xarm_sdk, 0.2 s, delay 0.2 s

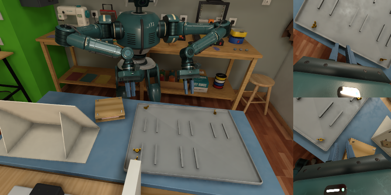R 465 -114 114, 53 1 -85, 51 -80 31, 22. L 486 201 110, 51 0 -86, -3 -100 -2, 22. Base. Camera 1182 -192 620, -79 18 -59, 20 98 3
right.set_servo_cartesian([464.8, -113.5, 114.1, 160.0, -25.3, 41.5])
right.set_gripper_position(168)
left.set_servo_cartesian([486.5, 201.4, 109.9, -178.6, -30.8, -2.4])
left.set_gripper_position(173)
base.move(0.0, 0.0, 0.0)

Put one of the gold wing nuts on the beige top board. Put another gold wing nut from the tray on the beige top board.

right.set_servo_cartesian([465.3, -91.7, 92.7, 162.6, -9.2, 65.3])
left.set_servo_cartesian([506.6, 247.0, 89.5, -179.0, -18.6, -3.1])
base.move(-0.3, -0.2, 0.0)
